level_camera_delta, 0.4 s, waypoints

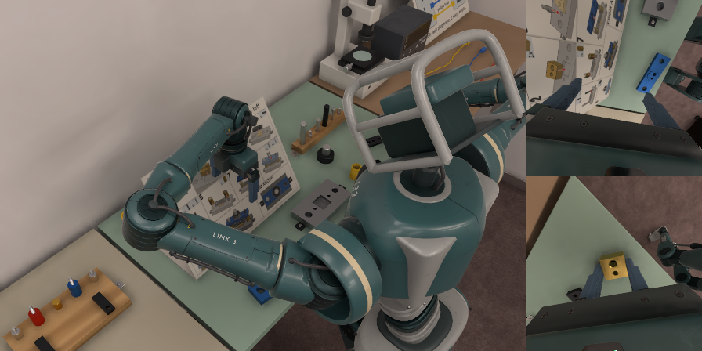R 463 1043 1135, 0 100 0, 25 0 -97, 40. L -61 835 797, 0 100 0, 74 0 -67, 110. Base. Camera 1066, 1 71 70, 100 -1 0

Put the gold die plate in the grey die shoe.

R491468494500495500460 B500500500
